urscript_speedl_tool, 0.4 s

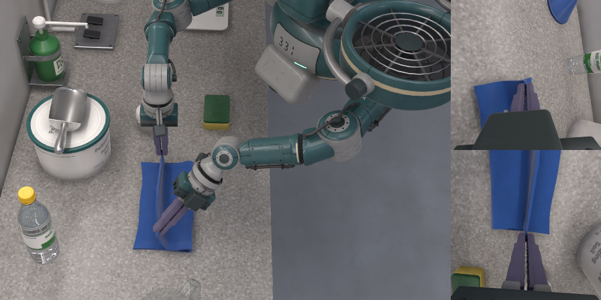R -113 1217 1036, 1 100 0, -100 1 -2, 3. L -102 1214 815, -59 75 -29, -80 -60 8, 2. Camera 1278, 2 76 65, 100 -3 0

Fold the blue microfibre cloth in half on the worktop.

speedl(in_tool([-0.002, 0.063, 0.084, 0.00, 0.00, 0.00]), a=5) # right
rq_move(238) # right
speedl(in_tool([-0.029, 0.002, 0.094, -0.26, 0.11, 0.00]), a=5) # left
rq_move(255) # left
